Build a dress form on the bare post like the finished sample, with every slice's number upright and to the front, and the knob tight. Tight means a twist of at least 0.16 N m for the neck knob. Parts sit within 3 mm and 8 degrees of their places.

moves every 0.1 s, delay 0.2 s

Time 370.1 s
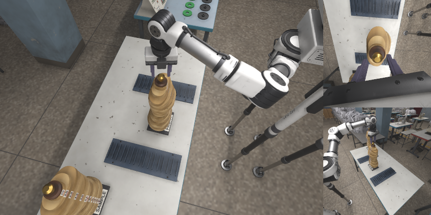C561 R504648371499600501600501506050e582614332

R518495519495511508540
R522500524493514509533e515492494
R523502525493515509500e514493494
R523503525493515509500e507505492
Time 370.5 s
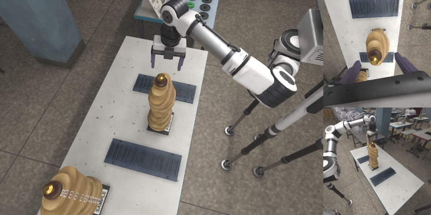C561 R509644377490599495599509494099e585610331

R522504524494514509500e502511492
R520506523493514509500e502508494
R519506522493515510500e505500496
R517508522493515510500
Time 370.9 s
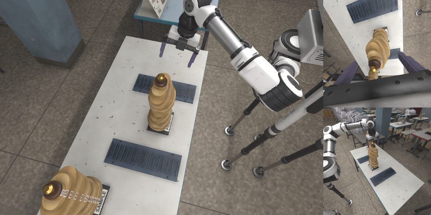C561 R518645387476596489594520472110e589611328

R516510521493515509500
R513512520493515509500
R512513520493515509500e495510498
R513514520494515509500e490517498
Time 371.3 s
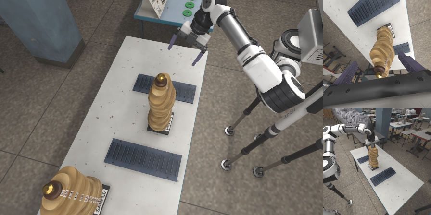C561 R525649396460591485582528451110e590611327

R514514520494515509500e491514499
R514513520493514509500e493506500
R514513519493514510500e496500503
R511512518494512508500
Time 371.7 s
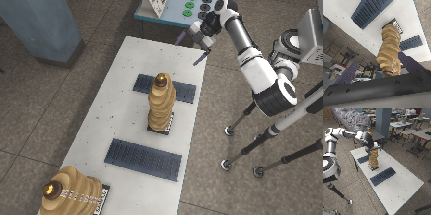C561 R530654404446583487566532432110e588616326

R508510515495510506500
R505506511497507504500
R504504506498505503500
hold
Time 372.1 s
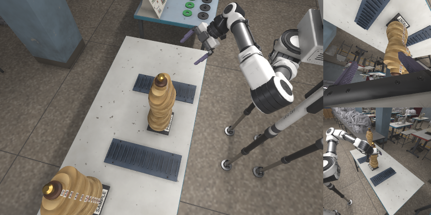C561 R534659411436576489551532420110e585615328

hold
hold
hold
hold
